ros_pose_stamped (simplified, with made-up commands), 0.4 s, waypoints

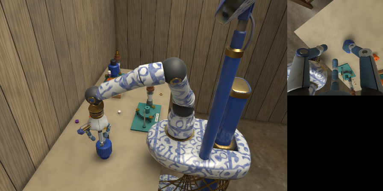R 432 199 296, 0 0 -100, 48 -88 0, 47, tips 0 -32 146, 27 16 146, -28 16 146. Base. Camera 149 865 1042, 11 -81 -57, -99 -15 3
pose: {position: {x: 0.4317, y: 0.1990, z: 0.2960}, orientation: {x: 0.969, y: 0.247, z: -0.003, w: 0.001}}
gripper: {position: 0.0472}
thumb: {thumb_x: 0.0000, thumb_y: -0.0316, thumb_z: 0.1460}
index: {index_x: 0.0271, index_y: 0.0155, index_z: 0.1461}
middle: {middle_x: -0.0278, middle_y: 0.0160, middle_z: 0.1464}
base: {forward: 0.0000, left: 0.0000, turn_left: 0.000}

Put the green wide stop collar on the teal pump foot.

pose: {position: {x: 0.4946, y: 0.2585, z: 0.2218}, orientation: {x: 0.965, y: 0.263, z: 0.001, w: 0.001}}
gripper: {position: 0.0475}
thumb: {thumb_x: 0.0000, thumb_y: -0.0318, thumb_z: 0.1460}
index: {index_x: 0.0275, index_y: 0.0156, index_z: 0.1461}
middle: {middle_x: -0.0281, middle_y: 0.0163, middle_z: 0.1463}
base: {forward: 0.0000, left: 0.0002, turn_left: 0.000}
